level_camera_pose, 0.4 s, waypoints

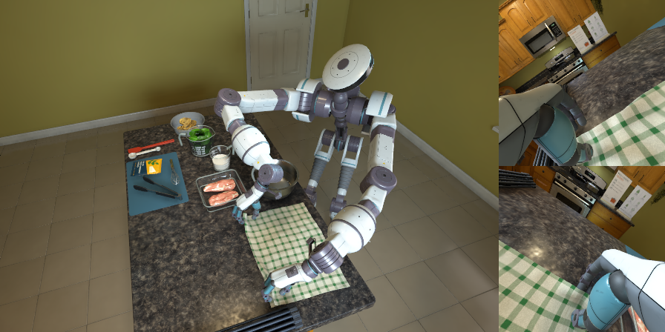R -41 1121 942, 0 100 0, -96 0 -28, 36, tips 21 30 153, 30 86 155, 6 86 155. L 63 1118 582, -25 96 -7, 93 26 27, 36, tips 22 -30 153, 30 -86 154, 5 -86 154. Camera 1156, -2 65 76, 100 3 0
R490780486500600500404500472036t500500500i500500500m500500500 L516779396475596493593526527036t500500500i500500500m500500500

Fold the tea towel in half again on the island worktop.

R481779483499600500404499472036t500501500 L507778393466593488588536530036
